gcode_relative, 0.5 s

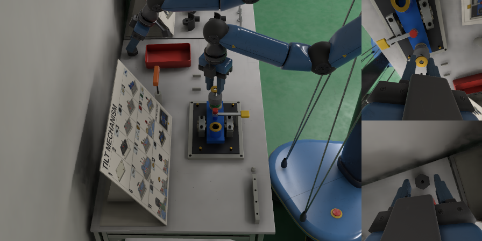R 676 -512 56, 41 -28 -87, -56 -83 0, 56. L 534 -92 129, 0 0 -100, 56 -83 0, 28. Base. Camera 1071 987 1286, -24 -63 -74, -92 40 -4

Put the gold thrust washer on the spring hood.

T2 G91 G1 X-0.4 Y-0.4 Z-11.1 A0.0 B0.0 C0.0 S18.6
